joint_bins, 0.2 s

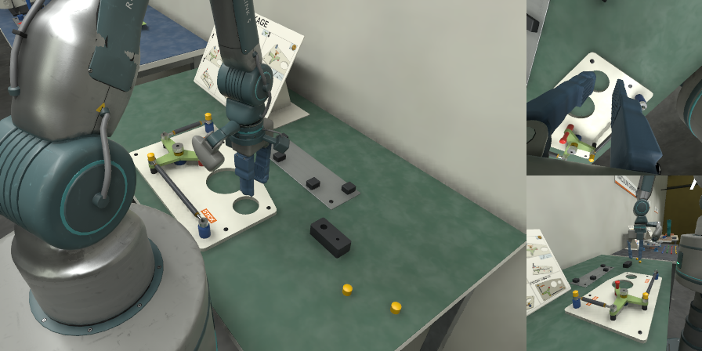R joints -20 33 135 2 11 -86, 379 131 105, 0 1 -100, -97 -26 0, 30. Torso joints 355. Base. Camera -3 -411 684, 47 61 -64, 79 -62 -1

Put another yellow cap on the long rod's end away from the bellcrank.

155 129 128 132 127 87 86 128 128 128 128
